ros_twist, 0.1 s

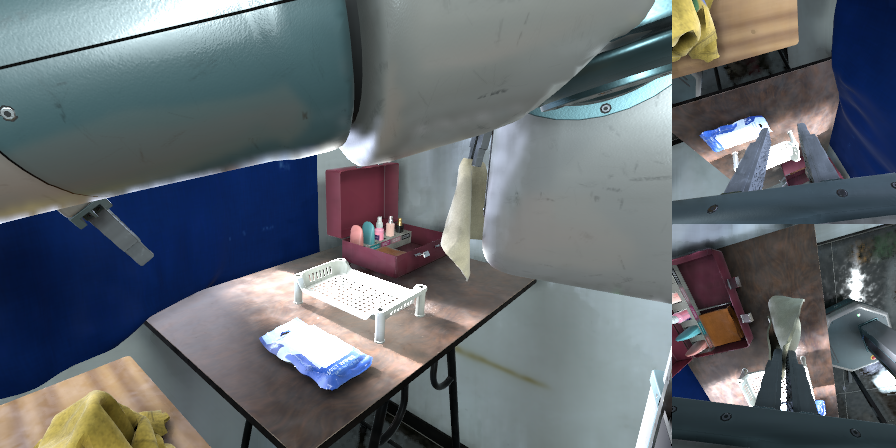R 270 -612 340, 12 16 -98, -80 60 0, 7. L 633 91 254, 6 -61 -79, 93 -25 26, 39. Base. Camera 70 454 461, 47 -84 -27, -87 -49 1

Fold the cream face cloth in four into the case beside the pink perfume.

right_twist: {linear: {x: 0.000, y: -0.003, z: 0.081}, angular: {x: 0.00, y: 0.00, z: 0.00}}
right_gripper: {position: 0.008}
left_twist: {linear: {x: 0.000, y: 0.000, z: 0.079}, angular: {x: 0.00, y: 0.00, z: 0.00}}
left_gripper: {position: 0.039}
cmd_vel: {linear: {x: 0.000, y: 0.000}, angular: {z: 0.00}}
